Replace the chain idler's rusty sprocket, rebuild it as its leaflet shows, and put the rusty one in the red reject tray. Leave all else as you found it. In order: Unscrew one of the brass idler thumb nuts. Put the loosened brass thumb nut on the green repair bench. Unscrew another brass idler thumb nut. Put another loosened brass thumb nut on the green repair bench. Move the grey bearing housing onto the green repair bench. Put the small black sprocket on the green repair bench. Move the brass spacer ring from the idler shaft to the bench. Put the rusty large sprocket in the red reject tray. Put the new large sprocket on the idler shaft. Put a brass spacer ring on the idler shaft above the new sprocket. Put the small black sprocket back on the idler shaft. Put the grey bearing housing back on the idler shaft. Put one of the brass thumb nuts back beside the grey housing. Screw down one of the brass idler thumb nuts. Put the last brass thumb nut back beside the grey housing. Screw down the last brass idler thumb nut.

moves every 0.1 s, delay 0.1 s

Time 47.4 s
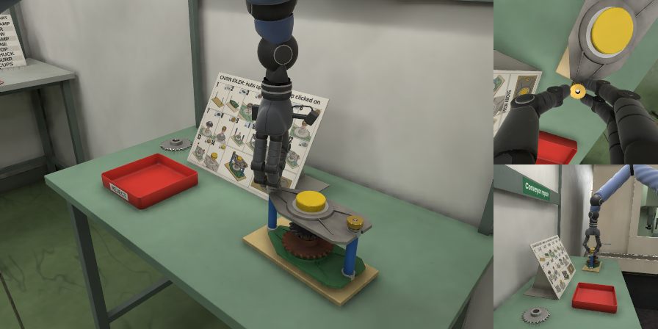C526 R515601445499600500469499405017t500480675i515521677m485519677e506442364

R499497499501453499500e498496505
R499497499500453499500
R499498498500453500500
R499497498500452500500
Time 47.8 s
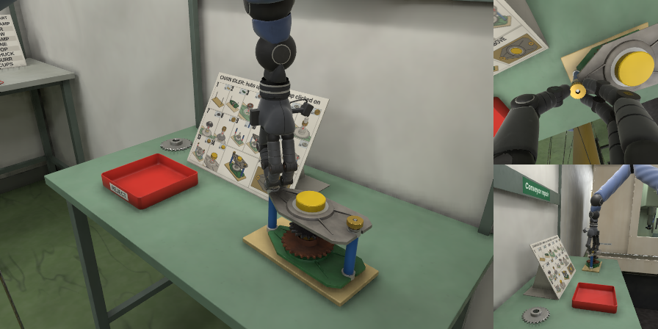C526 R515601445500600499539500408017t500480675i515521677m485519677e504439367

R499496498501453500500
R499496498501453500500
R500496498500453500500
R500496498500456500500
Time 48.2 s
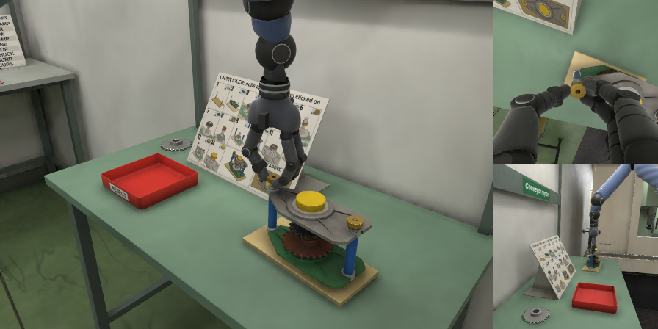C526 R515600444500600500590500456017t500480675i515521677m485519677e502435369

R499496499500465500500
R499496499500476500500
R499497499501489500500
hold
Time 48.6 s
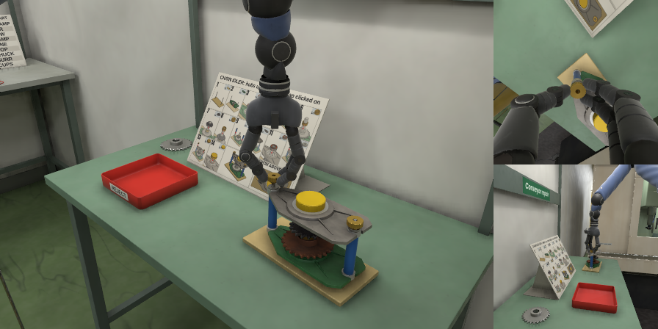C526 R515600444500600499600500501017t500480675i515521677m485519677e500431372

hold
R499489500
R499479500500502500500
R498473502500510499500
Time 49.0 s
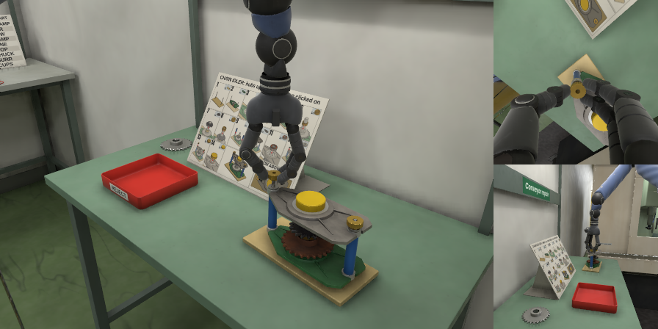C526 R515597444500600500600500501017t500480675i515521677m485519677e499430371

R495474504500520500500
R494485506500529500500
R494497507500536500500
R493503509500540500500
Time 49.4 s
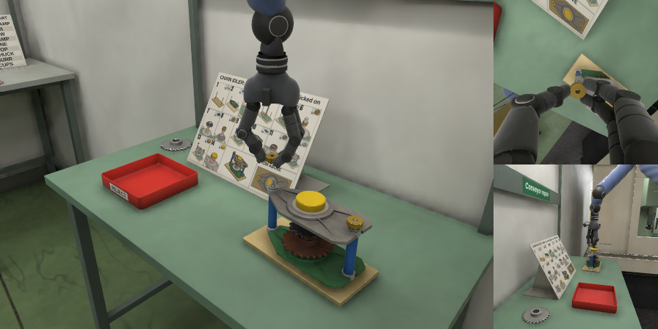C526 R513589446500600500594500467017t500480675i515521677m485519677e495426368

R493504510500542500500
R492503510500544500500
R491502510500544500500
R491502509500545500500
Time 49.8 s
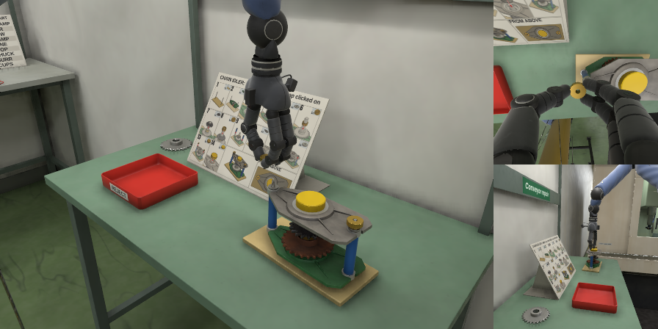C526 R511591451500600500555500417017t500480675i515521677m485519677e500432369

R491503509500544500500
R492503509500544500500
R492504510500544500500t500518493i500483494m500487496
R492506509500544500500
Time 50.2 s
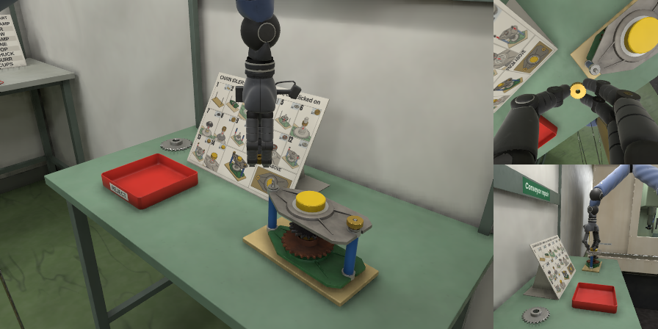C526 R507593455500600500492500400017t500480675i515521677m485519677e504438369

R491510509500545500500
R492516509500545500500
R492523510500544500500
R492528510500544499500
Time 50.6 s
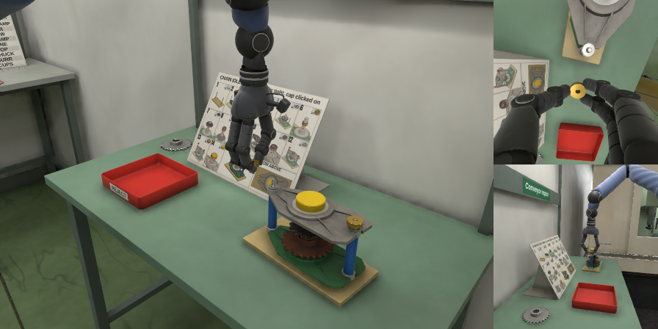C526 R504599460499600500431500427017t500480676i515521677m485519678e510447372

R491530511500544499500
R491532510500544500500
R491534509500544500500
R491534509500541500500
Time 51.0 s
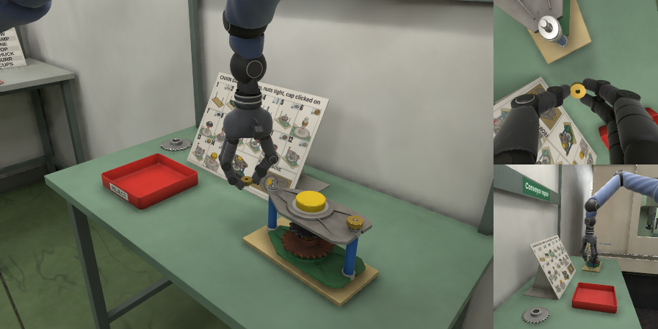C526 R501614465499600500401499486017t500480676i515521677m485519678e519462378

R492534508500537499500
R494533504500526499500
R496530502501515499500
R498523500501507499500
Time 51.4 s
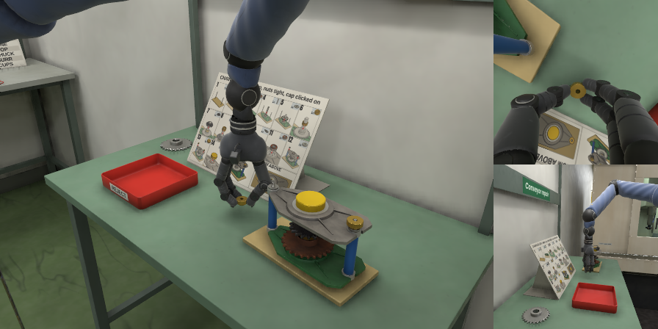C526 R498629468500600500405500532017t500480676i515521677m485519678e525479383

R498516499
R498507499500500500500
R498501500
Rt500519492i500485495m500486495
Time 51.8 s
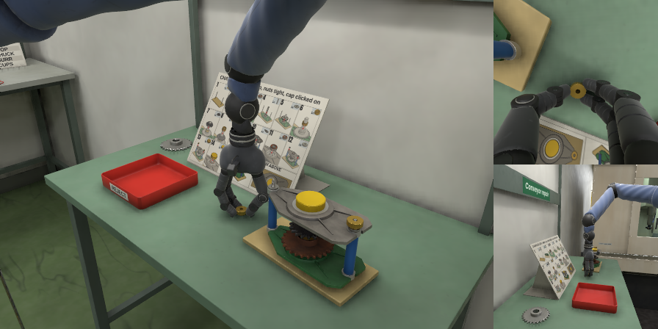C526 R498635468500600500407500536017t500480676i515521677m485519677e527485385

hold
Rt500514494i500488496m500489496
R499501500t500505498i500496499m500496499
Rt500499500i500501500m500501500
Rt500498500i500502500m500502500
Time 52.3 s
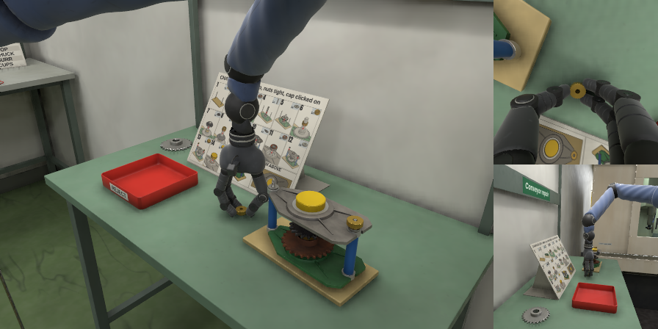C526 R498635468500600500407500536018t500479676i515521677m485519677e527485385

R499499499t500497500i500504500m500504500
R499490499t500496500i500505500m500505500
R499478499t500488500i500512500m500513500
R500463499500501500500t500489501i500509501
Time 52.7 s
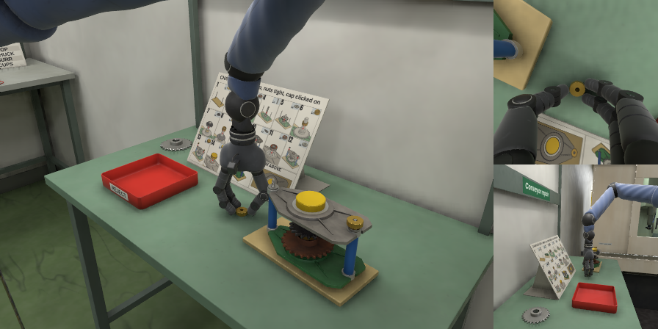C526 R498633468500600500407500536027t500475676i515526677m485523677e526484385

R501452498500502500500i500505501m500508501
R502446497500504500500
R503446494500507500500
R507447489500511501500
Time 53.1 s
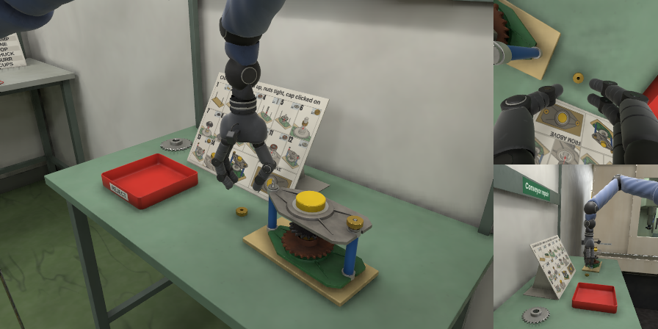C526 R499613467501600501408500540045t500466677i515533678m485533678e522470379

R512451483500516501500
R519462475500527500500
R525474468499536500500
R530485464499541501500
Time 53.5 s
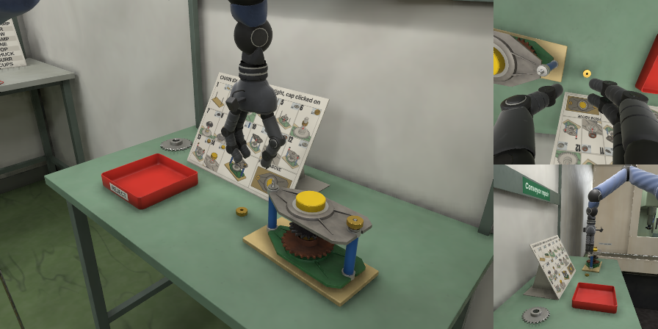C526 R506595459501600501426500568045t500465677i515533678m485533678e512452367

R533490461500544501500
R533492458500545500500
R531492456500545500500
R531493457500545499500
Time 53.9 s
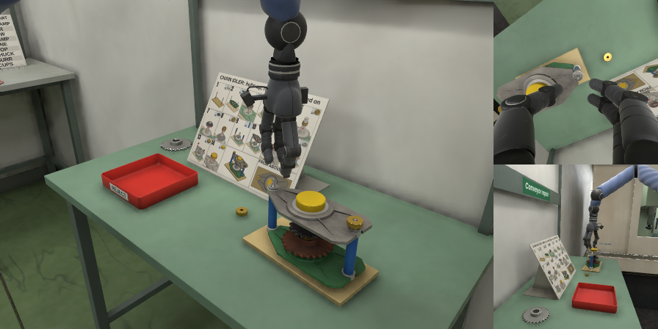C526 R520591442500600500484499599045t500465677i515533678m485533678e503444353

R531493459499544499500
R533493460499545500500
R533493460500545500500
R531493460500544500500
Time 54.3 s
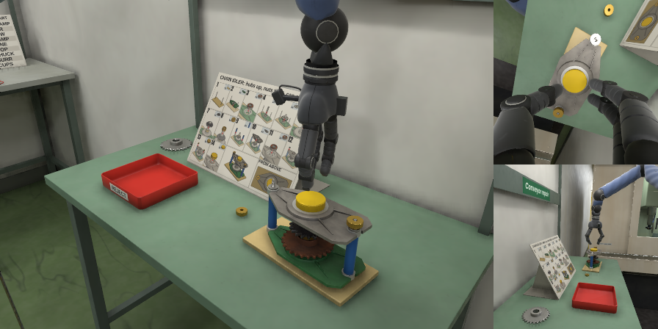C526 R535588423500600500550500587045t500465677i515533678m485533678e496442340

R529492461499542499500
R525496467499536499500
R520501474499528500500
R512508485499517500500
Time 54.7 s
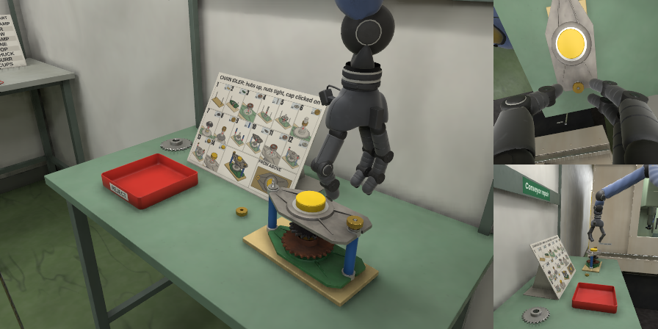C526 R547587408500600500589500545045t500465677i515533678m485533678e491443331

R505513494499508499500
R500509499
R498502501
hold
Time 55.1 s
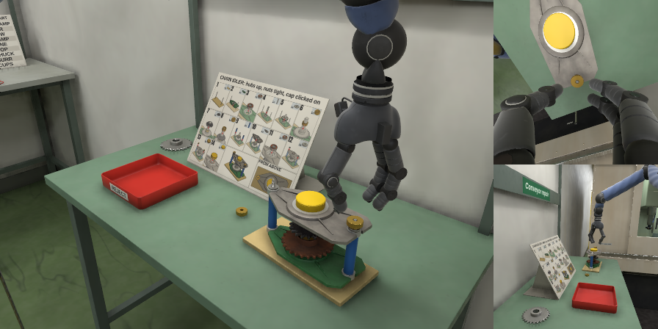C526 R550591404500600500594500534045t500465677i515533678m485533678e492446330

hold
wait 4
R499499501
hold
hold
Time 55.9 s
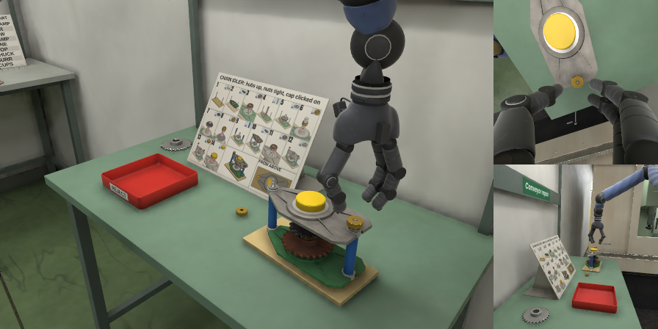C526 R550591405500600499594500534045t500465677i515533678m485533678e492446330

R499498501
hold
R499500501
R499505501
R498511502
R499516502
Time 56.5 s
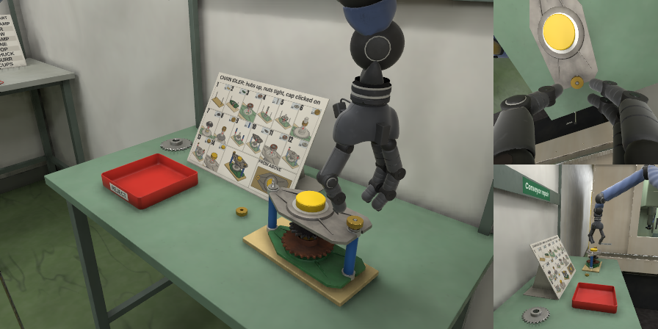C526 R550592405500600499594500534045t500465677i515533678m485533678e493447330

R499517501
R499515501
R499512500
R499506499
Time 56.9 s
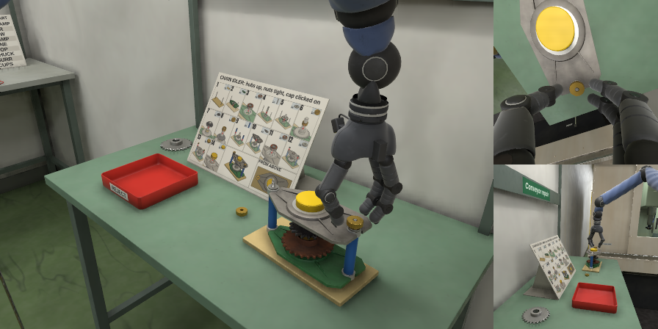C526 R550600406500600499594500534045t500465677i515533678m485533678e496451332

hold
hold
hold
R499499501t500504500i500495500m500495500
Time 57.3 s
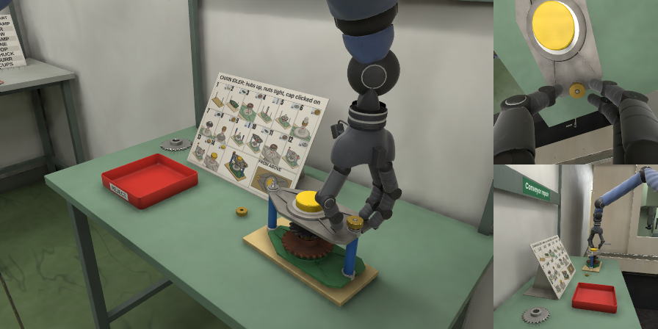C526 R550602405500600499594500534045t500465677i515533678m485533678e497451332

Rt500512500i500487500m500487500
Rt500512500i500487500m500487500
Rt500512500i500487500m500487500
Rt500503499i500497499m500497499
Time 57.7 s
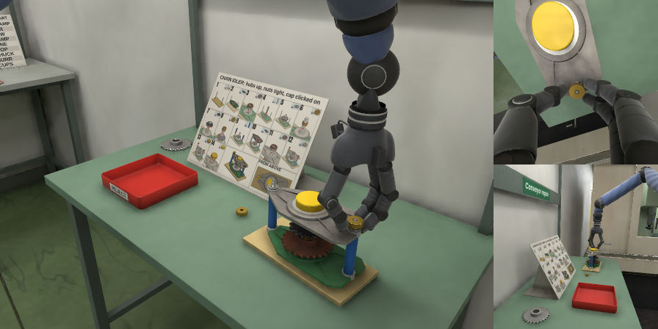C526 R550602406500600499594500534023t500476677i515522679m485522679e497452332

Rt500512495i500491496m500490496
Rt500521490i500484493m500483493
Rt500525488i500481492m500479491
hold
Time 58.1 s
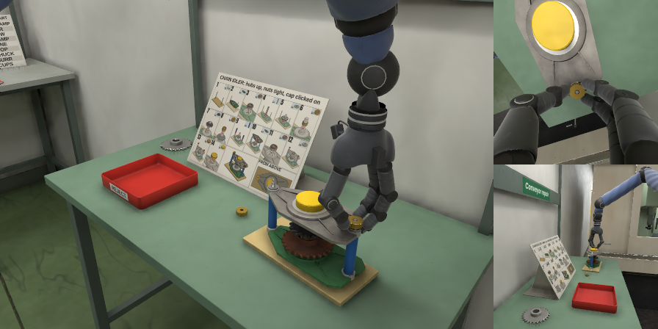C526 R550602406500600499594500534018t500479676i515519678m485520678e497452332

R499498500500497500500t500525489i500481492m500480492
R499498501500492500500
R499498501500482500500
R500498500500471500500
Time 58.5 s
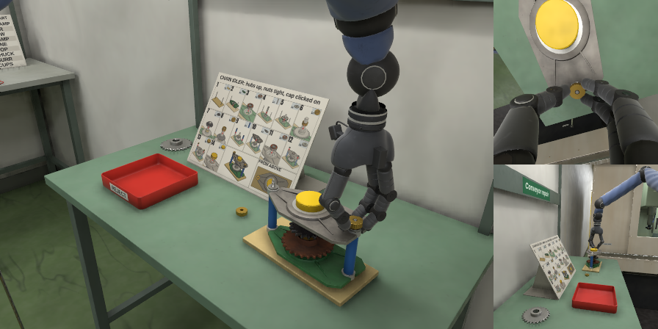C526 R550602405500600499591500542017t500479676i515519677m485520678e497451332

R500498500500461500500
R500498500500454500500
R500499500500452500500e503492513
R501499500500452500500
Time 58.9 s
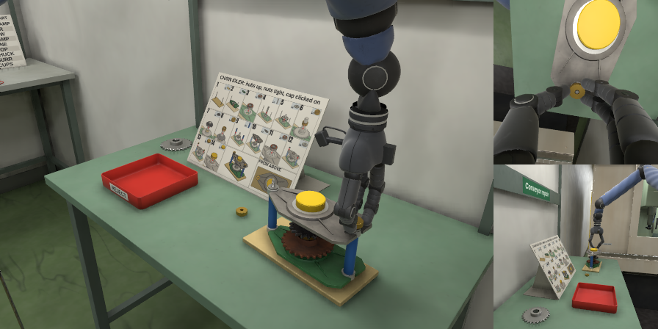C526 R550602405500600500550500587017t500479676i515519677m485519677e496446337

R501498501500452500500
R501498501500451500500
R501499501500451500500
R502499502500452500500
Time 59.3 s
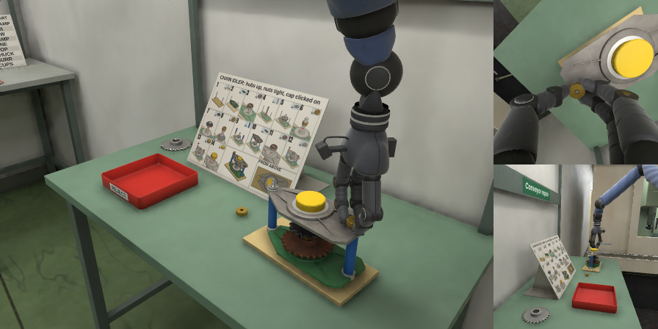C526 R550602405500600500479500598017t500479676i515519677m485519677e496441343

R501499502500451500500
R501499502500450500500
R501499502501450500500
R501498503501449499500
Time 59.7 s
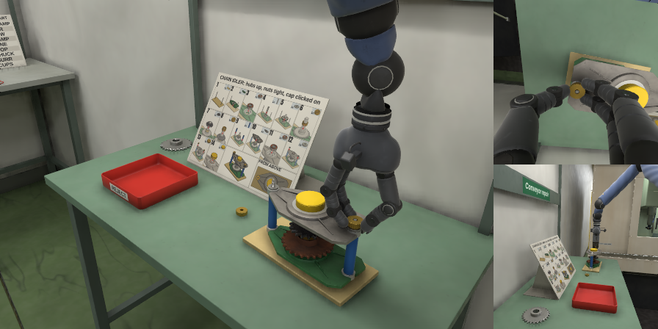C526 R551602406499600500418500557017t500479676i515519677m485519677e496435351

R500499503500449499500
R500499503500449499500
R500499504500449500500
R500499503500449500500
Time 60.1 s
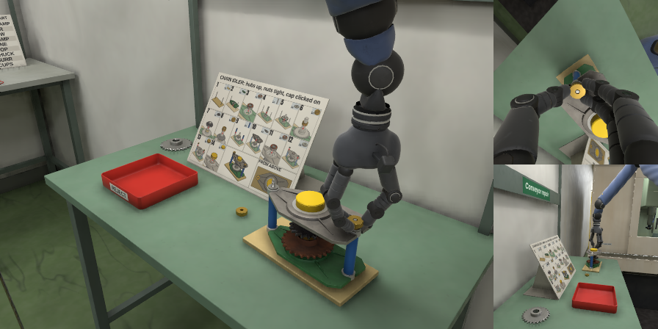C526 R551602406500600500401500484017t500480675i515519677m485519677e495429360

R500499504501449500500
R499499503501449500500
R499499503501449499500t500523490i500478492
R498499502501449499500
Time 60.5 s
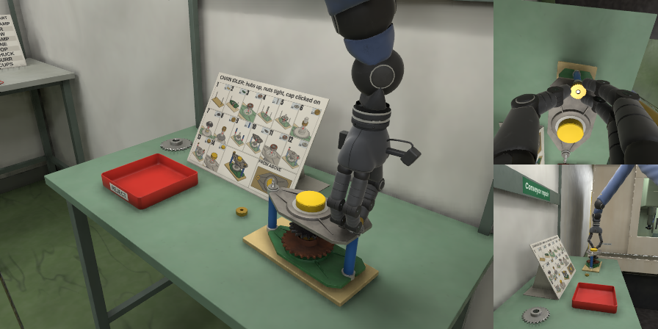C526 R550602406499600500440499420017t500481675i515520678m485520678e495425371

R498499502501450500500
R498499501501449500500
R498499501501449500500
R498499501501449500500
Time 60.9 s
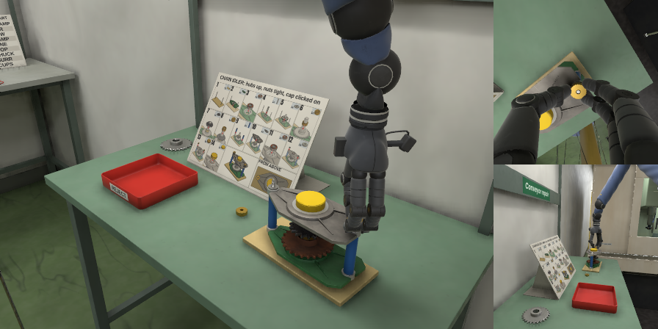C526 R550602406499600500512500401017t500481675i515520678m485520678e494421382

R498499501501449500500
R499500500501449500500
R499500501501455500500
R499500501501465500500
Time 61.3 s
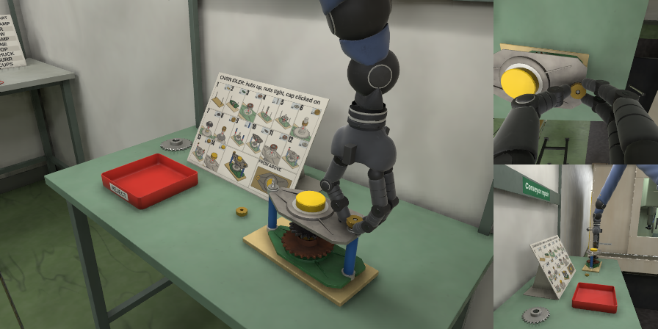C526 R550602406499600499577500436017t500481676i515520678m485520678e493418393

R499500501501478500500
hold
hold
Rt500522490i500480492
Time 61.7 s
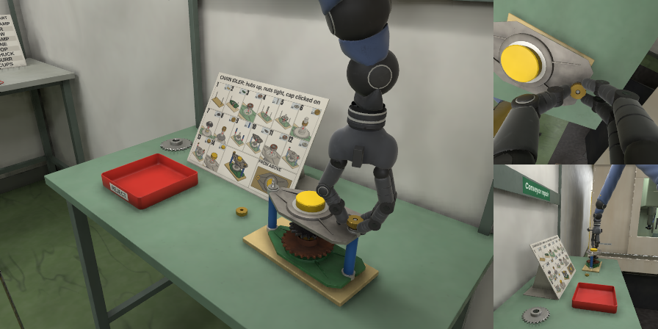C526 R549602406500600500591500459017t500481676i515520678m485520678e492418398

R500500502500503500500t500511496i500490497m500490497
R501499502500507500500t500499500i500500501m500500501
R501499502500518500500t500499500i500502500m500502500
R500500502501530500500t500498500i500503500m500503500
